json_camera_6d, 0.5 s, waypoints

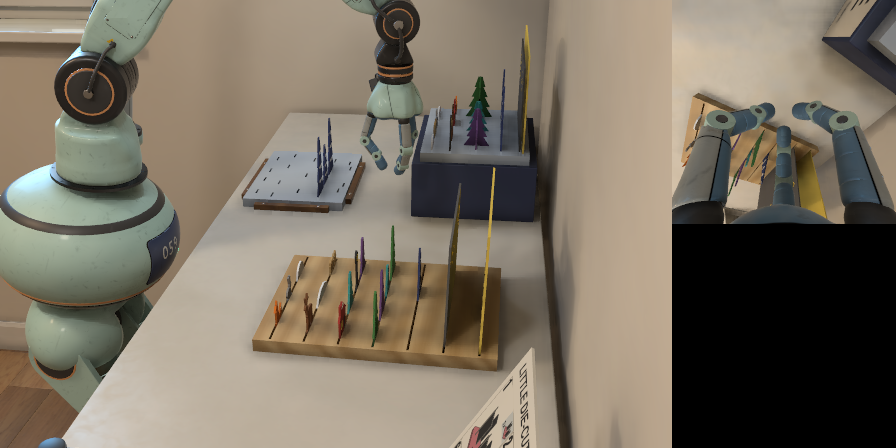R 102 -107 1545, 2 91 42, 98 6 -17, 23, tips 0 -20 146, 17 9 146, -17 10 146. Base. Camera 712, -3 -90 -43
{"arm": {"position": [0.102, -0.107, 1.545], "rotation": [0.180, -0.420, 0.890, 0.984, 0.060, -0.170], "gripper": 0.023, "thumb": [0.000, -0.020, 0.146], "index": [0.017, 0.009, 0.146], "middle": [-0.017, 0.010, 0.146]}, "base": [0.000, 0.000, 0.000]}

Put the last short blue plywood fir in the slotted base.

{"arm": {"position": [0.132, -0.026, 1.370], "rotation": [0.186, -0.421, 0.888, 0.982, 0.055, -0.180], "gripper": 0.023, "thumb": [0.000, -0.020, 0.146], "index": [0.017, 0.009, 0.146], "middle": [-0.017, 0.010, 0.146]}, "base": [0.000, 0.000, 0.000]}
